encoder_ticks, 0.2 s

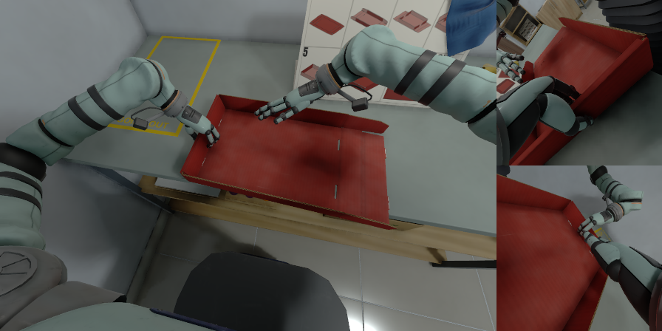R joints 88 43 -68 81 138 -71 -39, 542 -5 842, -3 12 -99, -23 97 12, 24, tips 46 87 63, 23 120 81, 3 128 86. L joints 48 66 -32 109 126 -89 -25, 466 217 802, 0 4 -100, 5 100 4, 14, tips 14 -25 103, 20 -50 104, 3 -51 104. Torso joints 147. Base. Head 12 48. Camera 200 17 1235, 44 14 -89, 20 -98 -5
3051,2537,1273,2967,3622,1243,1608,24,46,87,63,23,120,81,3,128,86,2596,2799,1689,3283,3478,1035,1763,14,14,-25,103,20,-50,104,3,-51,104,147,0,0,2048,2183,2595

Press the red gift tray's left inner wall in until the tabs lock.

3051,2538,1273,2967,3622,1243,1608,24,46,88,63,23,121,81,4,129,86,2576,2799,1708,3276,3497,1046,1733,0,17,-56,88,16,-30,94,3,-42,100,147,0,0,2048,2181,2594
